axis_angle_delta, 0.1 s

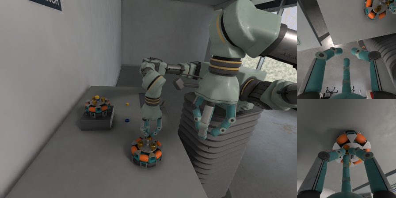R 514 54 110, 1 0 -100, 11 99 0, 10, tips 0 -12 146, 12 7 148, -12 5 147. L 483 312 301, 0 0 -100, 0 -100 0, 26, tips 0 22 147, 18 -10 147, -18 -11 147. Base. Camera 756 522 513, -40 -82 -41, -91 41 7

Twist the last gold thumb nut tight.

right position: 0.0 0.0 0.0; rotation: -0.01 0.01 1.00 37.0; gripper: 0.7; thumb: 0.0 0.1 0.0; index: -0.2 -0.1 -0.1; middle: 0.2 0.1 -0.1
left position: 0.0 0.0 0.0; gripper: 1.7; thumb: 0.0 -0.5 0.0; index: -0.5 0.3 0.0; middle: 0.5 0.3 0.0
base: 0.0 0.0 0.0
